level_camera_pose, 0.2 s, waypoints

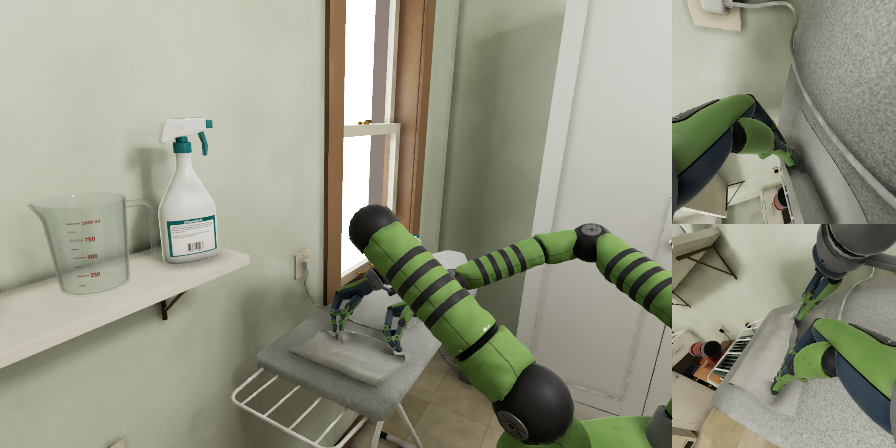R 158 579 920, -33 54 -77, -90 6 43, 0, tips 16 27 146, 16 41 143, 7 36 71. L 15 577 998, -36 63 -69, 87 -4 -49, 0, tips 16 -29 146, 15 -46 144, 7 -36 69. Camera 1487, 0 27 96, 100 -1 0
R540645480467554423410506543000t500500500i500500500m500500500 L504644500464563431587496451000t500500500i500500500m500500500

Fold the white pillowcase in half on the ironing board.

R540645480466552421410506543000t500505500i501496498m500499498 L504644500463561430587495451000t499494500i501507497m500500501
